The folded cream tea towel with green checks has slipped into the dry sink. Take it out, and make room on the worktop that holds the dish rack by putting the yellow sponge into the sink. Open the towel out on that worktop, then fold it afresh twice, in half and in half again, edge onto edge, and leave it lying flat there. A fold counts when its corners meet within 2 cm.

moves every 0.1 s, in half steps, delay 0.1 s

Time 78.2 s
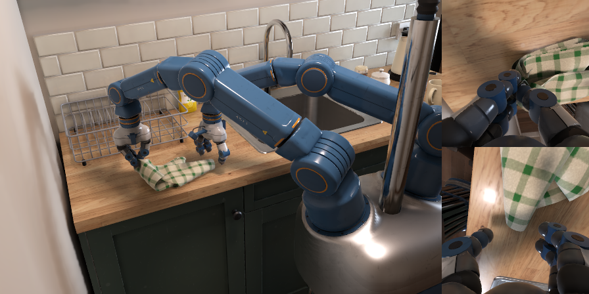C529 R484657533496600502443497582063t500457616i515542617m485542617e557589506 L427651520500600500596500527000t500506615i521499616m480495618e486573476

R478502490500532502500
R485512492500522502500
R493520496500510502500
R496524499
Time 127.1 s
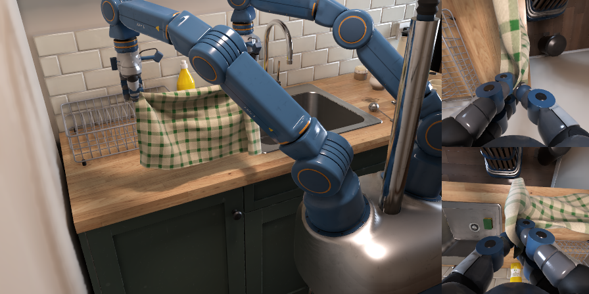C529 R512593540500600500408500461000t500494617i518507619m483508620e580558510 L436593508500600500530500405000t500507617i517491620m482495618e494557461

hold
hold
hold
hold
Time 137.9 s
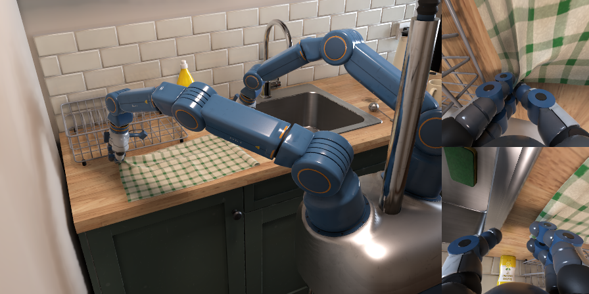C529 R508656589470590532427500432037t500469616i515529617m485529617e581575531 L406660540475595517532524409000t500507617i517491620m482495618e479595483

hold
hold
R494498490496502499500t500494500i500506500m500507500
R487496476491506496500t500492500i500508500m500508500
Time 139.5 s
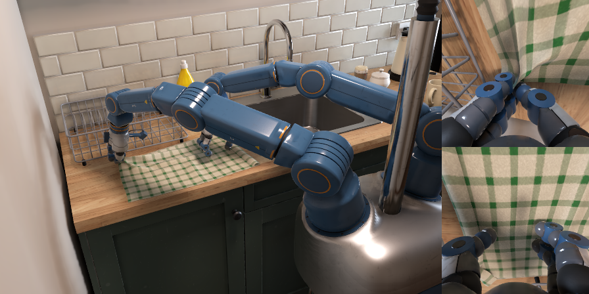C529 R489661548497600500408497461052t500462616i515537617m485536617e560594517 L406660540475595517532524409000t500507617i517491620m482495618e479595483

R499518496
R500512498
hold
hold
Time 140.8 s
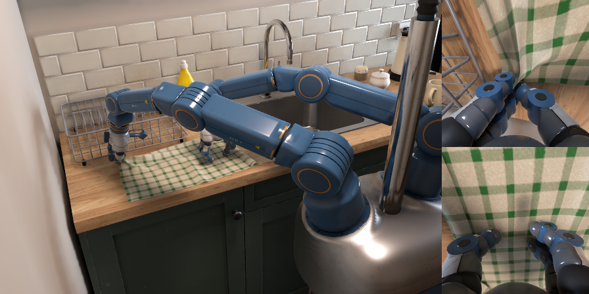C529 R488665546497600499408497461036t500470616i515529617m485529617e559596517 L406660540475595517532524409000t500507617i517491620m482495618e479595483

Rt500504500i500495500m500496500
Rt500504500i500495500m500496500
R500500500t500504500i500495500m500495500
Rt500504500i500495500
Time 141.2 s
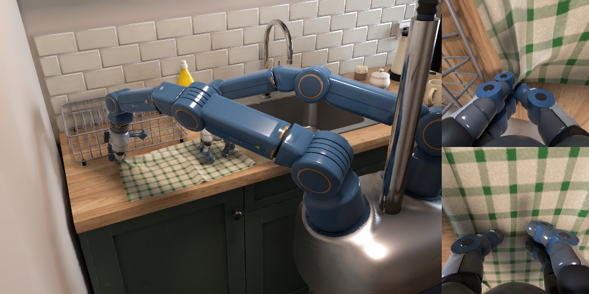C529 R488665546497600499408497461028t500474616i515524617m485525617e559596517 L406660540475595517532524409000t500507617i517491620m482495618e479595483

Rt500504500i500495500m500495500
Rt500504500i500495500m500495500
Rt500504500i500495500m500495500
Rt500504500i500495500m500495500
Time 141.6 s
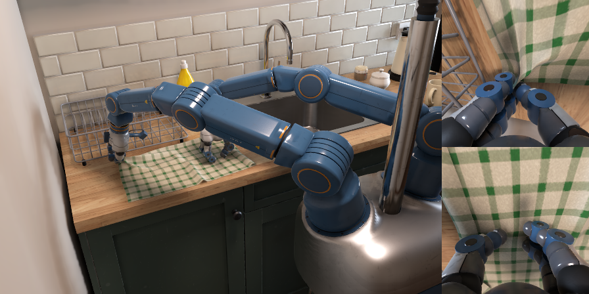C529 R488665546497600499408497461019t500478616i515519618m485520617e559596517 L406660540475595517532524409000t500507617i517491620m482495618e479595483

Rt500504500i500494500m500495500
Rt500504501i500493502m500495500
Rt500504500i500493502m500494500
Rt500505500i500492500m500493502
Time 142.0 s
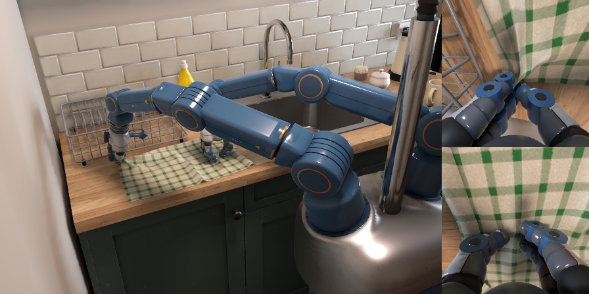C529 R488665546497600499408497461009t500482616i515513620m485515618e559596517 L406660540475595517532524409000t500507617i517491620m482495618e479595483

Rt500505500i500493499m500493502
Rt500505500m500493501
Rt500505500m500493499
Rt500505500
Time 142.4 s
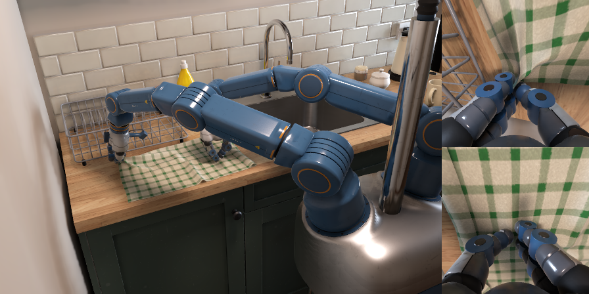C529 R488665546497600499408497461000t500487616i515507619m485510620e559596517 L406660540475595517532524409000t500507617i517491620m482495618e479595483

Rt500505500i500498499m500496498
Rt500506500i500503501
Rt500506499
hold
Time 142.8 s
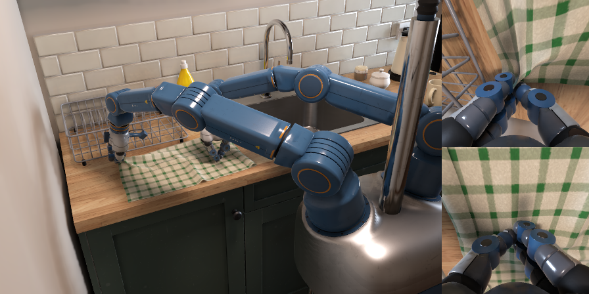C529 R488665546497600499408497461000t500492617i515507619m485507619e559596517 L406660540475595517532524409000t500507617i517491620m482495618e479595483

hold
Rt500504498i500499500m499500500
Rt500509494i500494497m500494497
Rt500514489i500489494m500489494
Rt500515488i500488493m500487493
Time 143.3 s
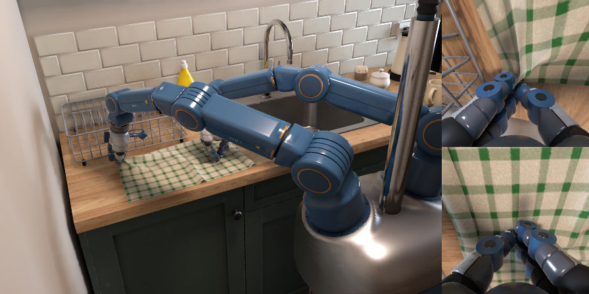C529 R488665546497600499408497461000t500495615i515507619m485507619e559596517 L406660540475595517532524409000t500507617i517491620m482495618e479595483

hold
Rt500511491m501490494
Rt500511492i498490494m502490493
R500498500
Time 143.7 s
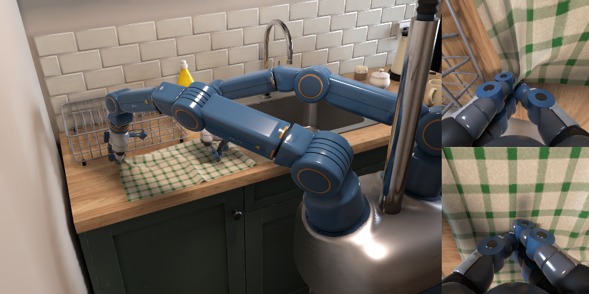C529 R488665546497600499408497461000t500500612i518503617m482502617e559596517 L406660540475595517532524409000t500507617i517491620m482495618e479595483

Rt500510493
Ri497490493m503493495
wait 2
Rt500490504i497505503m503507504
R500494498
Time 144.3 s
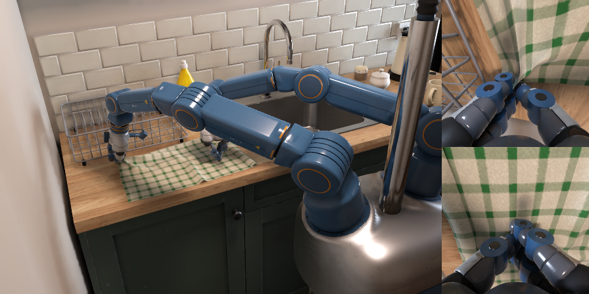C529 R488665546497600499408497461000t500502612i518500615m481499615e559596517 L406660540475595517532524409000t500507617i517491620m482495618e479595483

R499486498502500499500t500490504
R497474495505500497500t500492503i497504502m503506503
R496462493509500496500i498502501
R490448489511500498500
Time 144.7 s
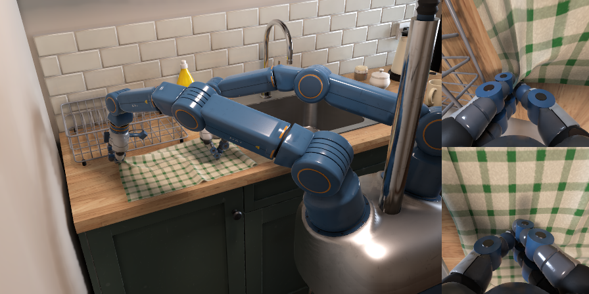C529 R488661546499600501408499461000t500493615i517505618m483505618e559595515 L406660540475595517532524409000t500507617i517491620m482495618e479595483

R487442485512500501500
R484440482514500503500
R480440481513500505500t500501500i499501500m502502500
R483448484511500507500t500501500
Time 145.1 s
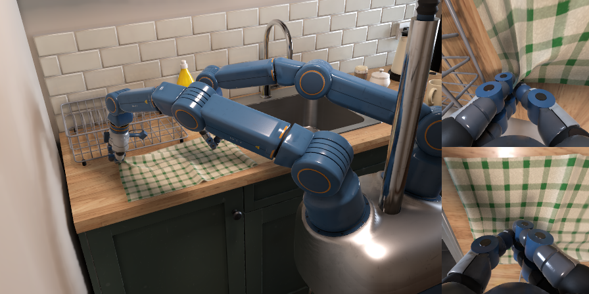C529 R484648542497599511408502462000t500491616i517505618m483504618e558589509 L406660540475595517532524409000t500507617i517491620m482495618e479595483

R488464489507500506500
R493480494503500503500m501502501
Ri499502501
hold
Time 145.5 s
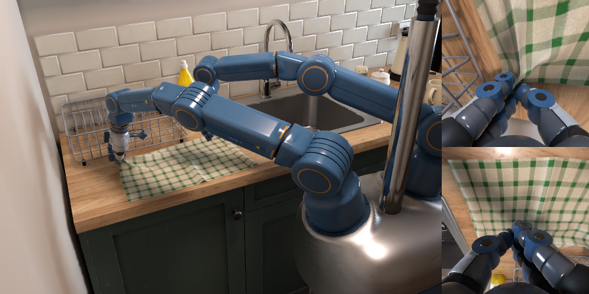C529 R482641540494599515408500462000t500492616i516504618m484504618e558586507 L406660540475595517532524409000t500507617i517491620m482495618e479595483

R500500498
hold
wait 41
R502500499500504500500t500499500i499502501m501502501
R505504497500510502500t500488503i499512504m501513504
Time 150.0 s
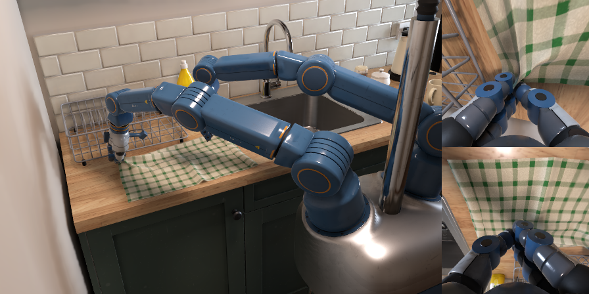C529 R482641540494599515408501462000t500492616i516505618m484505618e558586507 L406660540475595517532524409000t500507617i517491620m482495618e479595483

R509508498497520503500t500473503i499528503m501528503
R513510497495528503500t500469501i499535499m501535499
R513510497495530503500t500475499
R514510495495532503500t500485497
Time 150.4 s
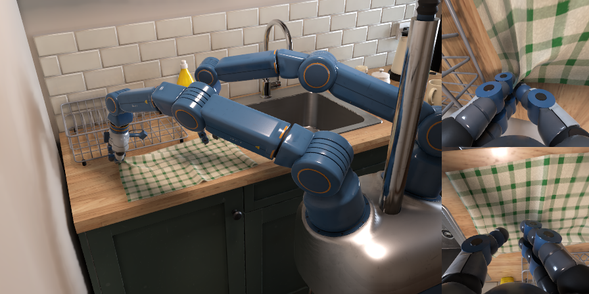C529 R484643540495599514402498478033t500469619i515525621m485525621e560583507 L406660540475595517532524409000t500507617i517491620m482495618e479595483

R514512495495534503500t500491498i500512497
R514512495497532503500
R514512495497532503500
R514512495495534503500m500502499
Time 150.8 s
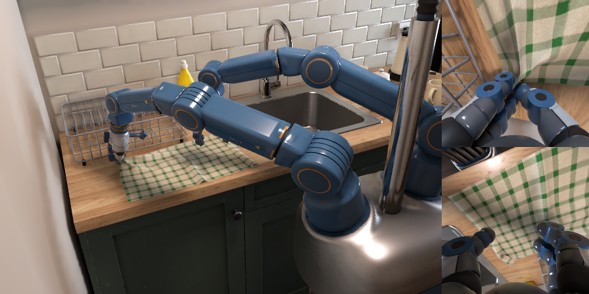C529 R487646539495599512400495503060t500458616i515540618m485540618e561579506 L406660540475595517532524409000t500507617i517491620m482495618e479595483

R514512495495532503500
R514512495496532501500
R514512495496534501500
R514514495495532503500
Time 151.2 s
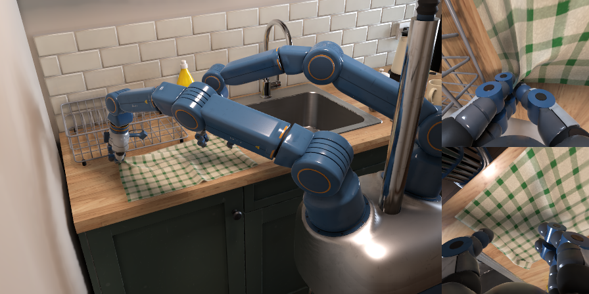C529 R490649538497599510405494529062t500457616i515541617m485541617e562578506 L406660540475595517532524409000t500507617i517491620m482495618e479595483

R514512495497532503500
R514510495498534501500
R514512495496532501500
R514512495496532501500
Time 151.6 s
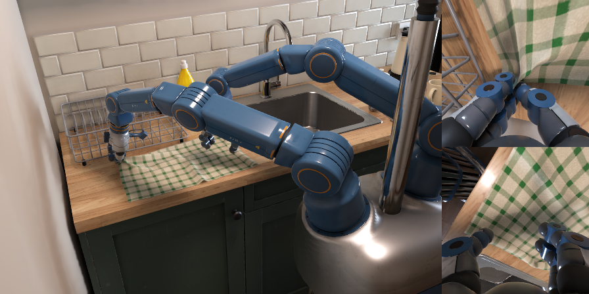C529 R493652537497600508415493553062t500457616i515541617m485542617e563576505 L406660540475595517532524409000t500507617i517491620m482495618e479595483

R514512495496534501500e499494487
R514512495498532501500
R514514495498532501500
R514512495496532501500
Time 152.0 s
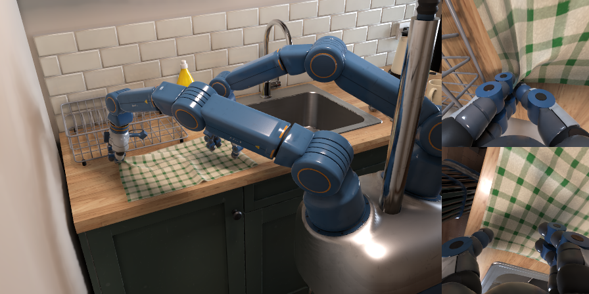C529 R496655536498600506432494573062t500457616i515541617m485542617e563574502 L406660540475595517532525409000t500507617i517491620m482495618e479595483

R514512495496532499500
R513512497496532499500
R511516497498528501500
R509522498498522501500
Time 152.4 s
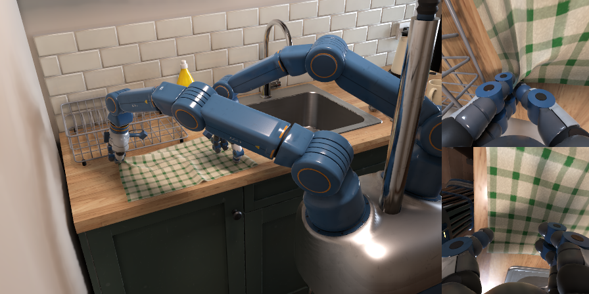C529 R498658535499600503452496588062t500457616i515541617m485542617e563574502 L406660540475595517532524409000t500507617i517491620m482495618e479595483

R504524499500514500500
R502526499500508498500
R500520498500504500500
R500512500
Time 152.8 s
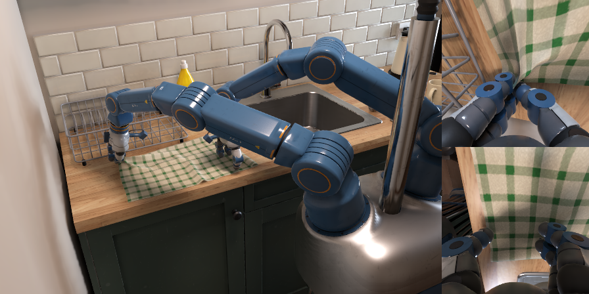C529 R499663535499600503460497592062t500457616i515541617m485542617e562576501 L406660540475595517532524409000t500507617i517491620m482495618e479595483

R500506498
R500502498
hold
Rt500499499
Rt500503500i500497500m500497500
Rt500505500i500495500m500495500
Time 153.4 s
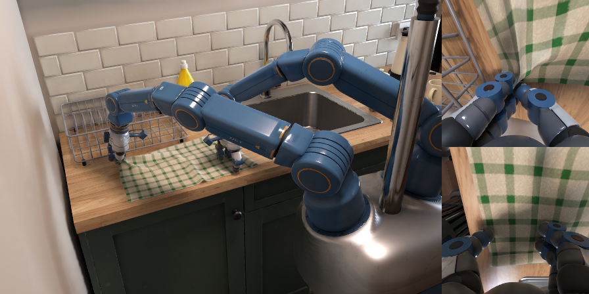C529 R499665535499600503461497592061t500458616i515541617m485542617e562576502 L406660540475595517532524409000t500507617i517491620m482495618e479595483

hold
Rt500505500i500495500m500495500
Rt500505500i500495500m500495500 L500500500
Rt500505500i500495500m500495500
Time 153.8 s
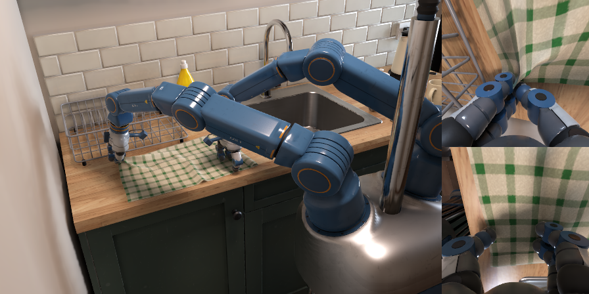C529 R499665535499600503461497592051t500462616i515536617m485536617e562576502 L406660540475595517532525409000t500507617i517491620m482495618e479595483

Rt500505500i500495500m500495500
Rt500505500i500495500m500495500
Rt500505500i500495500m500495500
Rt500505500i500495500m500495500
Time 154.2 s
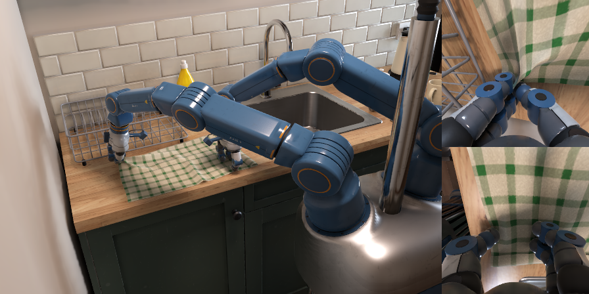C529 R499665535499600503461497592041t500468616i515531618m485531617e562576502 L406660540475595517532524409000t500507617i517491620m482495618e479595483

Rt500505500i500495500m500495500
Rt500505500i500495500m500495500
Rt500505500i500495500m500495500
Rt500505500i500495500m500495500
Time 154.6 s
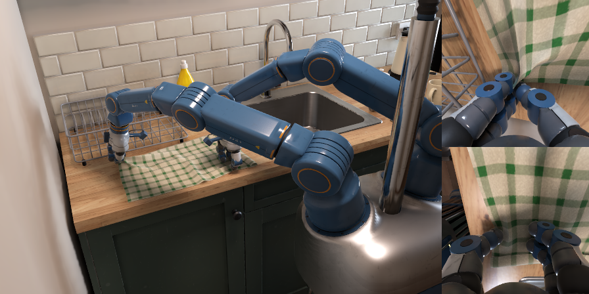C529 R499665535499600503461497592032t500472616i515527618m485527617e562576502 L406660540475595517532524409000t500507617i517491620m482495618e479595483

Rt500505500i500494500m500495500
Rt500505500i500494500m500495500
Rt500505500i500494500m500495500
Rt500505500i500494500m500495500
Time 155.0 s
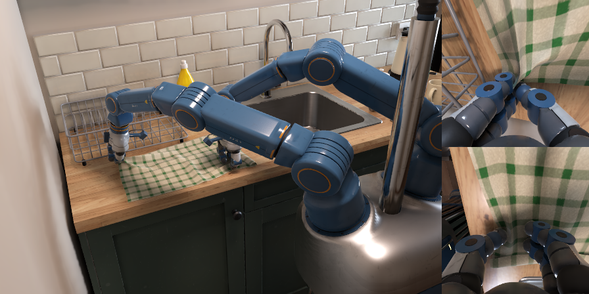C529 R499665535499600503461497592020t500478616i515520618m485521618e562576502 L406660540475595517532524409000t500507617i517491620m482495618e479595483

Rt500505500i500494499m500495500
Rt500505500i500494499m500494499
Rt500505500i500493502m500494499
Rt500505500i500494503m500494501
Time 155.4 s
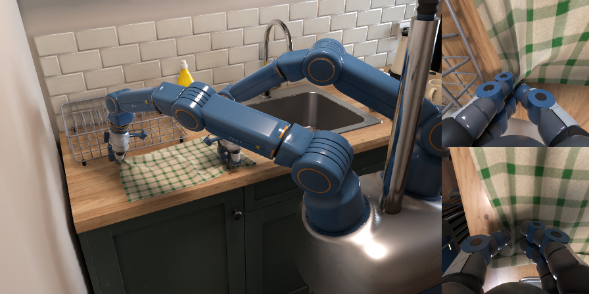C529 R499665535499600503461497592009t500484616i515515618m485516617e561576502 L406660540475595517532524409000t500507617i517491620m482495618e479595483

Rt500505500i500493501m500494503
Rt500505500i500494499m500494502
Rt500505500i500495498m500493500
Rt500505500m500494499
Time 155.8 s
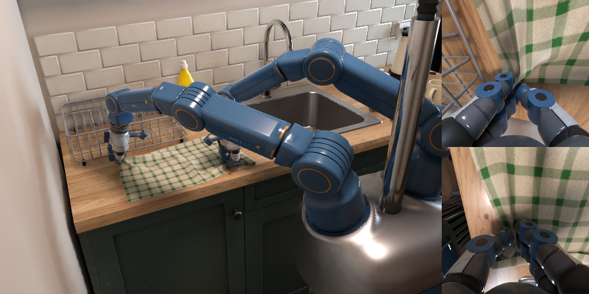C529 R499665535499600503461497592000t500489616i515508620m485510620e562576501 L406660540475595517532524409000t500507617i517491620m482495618e479595483

Rt500505500
hold
Rt500501499m500496498
Rm499501500
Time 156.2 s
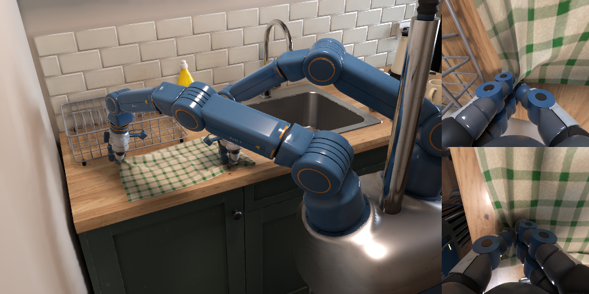C529 R499665535499600503461497592000t500490617i516509620m485509620e562576501 L406660540475595517532525409000t500507617i517491620m482495618e479595483

Rt500506496i500498499m499498499
Rt500513493i500493497m499493497
Rt500518489i500489494m500488494
Rt500517488i500487493m500488493
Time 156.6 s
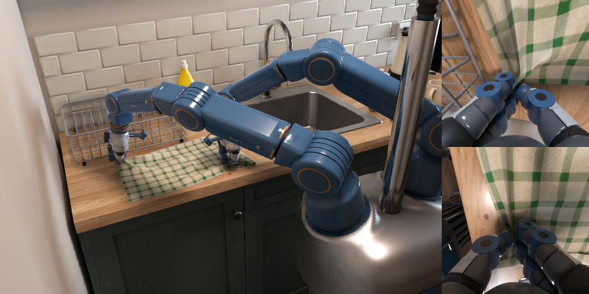C529 R499665535499600503461497592000t500493616i516508619m484508619e562576502 L406660540475595517532524409000t500507617i517491620m482495618e479595483

hold
Rt500515488i498488493m501487492
Rt500517488i498487492m501486491
Rt500518488
hold
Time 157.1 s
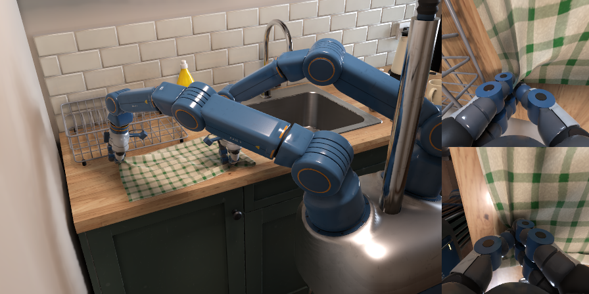C529 R499665535499600503461497592000t500494616i518505618m484507619e562576501 L406660540475595517532524409000t500507617i517491620m482495618e479595483

hold
R500502500498500500500i497487492m501485491
hold
hold
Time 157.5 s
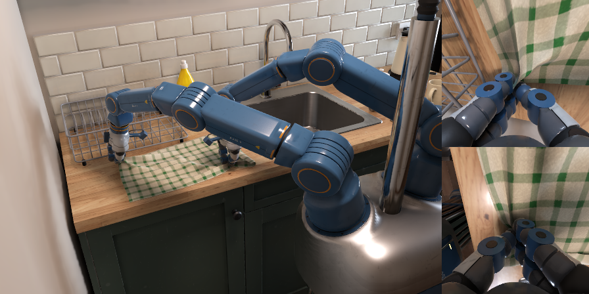C529 R499665535499600502461498592000t500495616i518506619m484507619e561576502 L406660540475595517532524409000t500507617i517491620m482495618e479595483

hold
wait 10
R500494500
R500484502
R496468507
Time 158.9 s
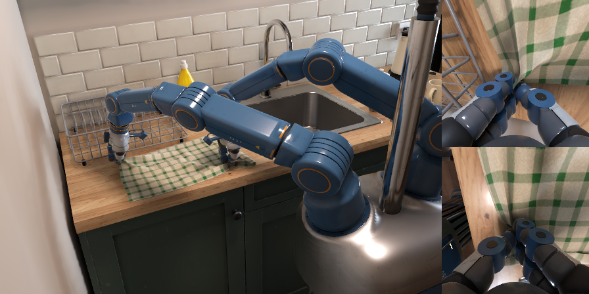C529 R499663535499600502461498592000t500495616i518506619m483507619e562576502 L406660540475595517532524409000t500507617i517491620m482495618e479595483

R496456509502500500500
R493448513
R490446514
R488446522501500502500
